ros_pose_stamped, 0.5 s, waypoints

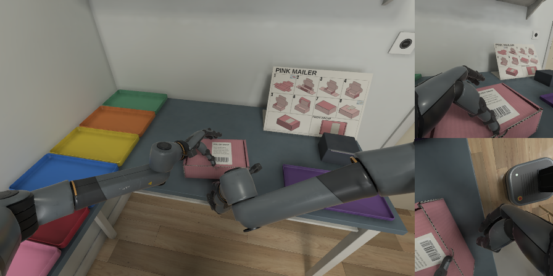R 520 42 829, 71 52 -48, -38 -28 -88, 10, tips 17 33 124, 25 60 125, 6 60 125, -14 61 121. L 660 63 882, 26 -67 -69, -94 -1 -34, 96, tips 17 13 120, 29 -105 124, 6 -105 125, -18 -105 121. Base. Head 9 41. Camera 133 12 1397, 74 11 -66, 15 -99 0
right_pose: {position: {x: 0.5196, y: 0.0416, z: 0.8286}, orientation: {x: -0.767, y: 0.387, z: -0.231, w: 0.457}}
right_gripper: {position: 0.0104}
right_thumb: {thumb_x: 0.0172, thumb_y: 0.0331, thumb_z: 0.1239}
right_index: {index_x: 0.0247, index_y: 0.0602, index_z: 0.1247}
right_middle: {middle_x: 0.0056, middle_y: 0.0599, middle_z: 0.1247}
right_ring: {ring_x: -0.0138, ring_y: 0.0607, ring_z: 0.1212}
left_pose: {position: {x: 0.6601, y: 0.0635, z: 0.8816}, orientation: {x: 0.608, y: -0.690, z: 0.367, w: 0.137}}
left_gripper: {position: 0.0960}
left_thumb: {thumb_x: 0.0167, thumb_y: 0.0130, thumb_z: 0.1204}
left_index: {index_x: 0.0289, index_y: -0.1046, index_z: 0.1239}
left_middle: {middle_x: 0.0056, middle_y: -0.1052, middle_z: 0.1250}
left_ring: {ring_x: -0.0178, ring_y: -0.1049, ring_z: 0.1213}
base: {forward: 0.0000, left: 0.0000, turn_left: 0.000}
head: {pan: 0.150, tilt: 0.720}

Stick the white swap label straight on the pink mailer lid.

right_pose: {position: {x: 0.5197, y: 0.0417, z: 0.8285}, orientation: {x: -0.767, y: 0.387, z: -0.231, w: 0.457}}
right_gripper: {position: 0.0105}
right_thumb: {thumb_x: 0.0173, thumb_y: 0.0331, thumb_z: 0.1239}
right_index: {index_x: 0.0247, index_y: 0.0595, index_z: 0.1239}
right_middle: {middle_x: 0.0056, middle_y: 0.0596, middle_z: 0.1250}
right_ring: {ring_x: -0.0141, ring_y: 0.0605, ring_z: 0.1205}
left_pose: {position: {x: 0.6236, y: 0.0649, z: 0.8790}, orientation: {x: 0.607, y: -0.691, z: 0.368, w: 0.137}}
left_gripper: {position: 0.0956}
left_thumb: {thumb_x: 0.0156, thumb_y: 0.0151, thumb_z: 0.1194}
left_index: {index_x: 0.0285, index_y: -0.1048, index_z: 0.1238}
left_middle: {middle_x: 0.0056, middle_y: -0.1054, middle_z: 0.1250}
left_ring: {ring_x: -0.0173, ring_y: -0.1045, ring_z: 0.1214}
base: {forward: -0.0001, left: 0.0000, turn_left: 0.000}
head: {pan: 0.151, tilt: 0.720}
